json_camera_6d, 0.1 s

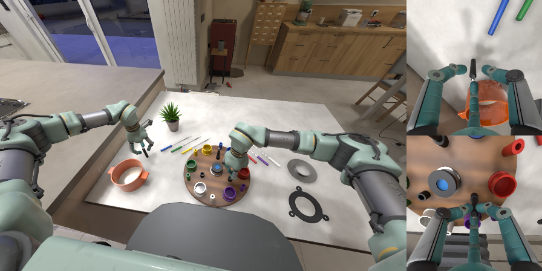R 129 163 629, 0 68 73, 81 43 -40, 8, tips 0 -12 146, 11 6 146, -11 6 146. L -313 68 741, 0 68 73, 100 4 -3, 34, tips 0 25 146, 21 -12 146, -22 -13 146. Base. Camera 666, 0 -68 -73
{"right": {"position": [0.129, 0.163, 0.629], "rotation": [0.591, -0.587, 0.554, 0.807, 0.433, -0.402], "gripper": 0.008, "thumb": [0.000, -0.012, 0.146], "index": [0.011, 0.006, 0.146], "middle": [-0.011, 0.006, 0.146]}, "left": {"position": [-0.313, 0.068, 0.741], "rotation": [0.050, -0.730, 0.681, 0.999, 0.036, -0.034], "gripper": 0.034, "thumb": [0.000, 0.025, 0.146], "index": [0.021, -0.012, 0.146], "middle": [-0.022, -0.013, 0.146]}, "base": [0.000, 0.000, 0.000]}

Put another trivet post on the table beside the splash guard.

{"right": {"position": [0.130, 0.142, 0.606], "rotation": [0.591, -0.587, 0.553, 0.807, 0.433, -0.402], "gripper": 0.000, "thumb": [0.000, 0.001, 0.140], "index": [-0.005, -0.002, 0.136], "middle": [0.004, -0.003, 0.137]}, "left": {"position": [-0.304, 0.046, 0.716], "rotation": [0.049, -0.730, 0.681, 0.999, 0.036, -0.034], "gripper": 0.034, "thumb": [0.000, 0.025, 0.146], "index": [0.021, -0.012, 0.146], "middle": [-0.021, -0.012, 0.146]}, "base": [0.000, 0.000, 0.000]}
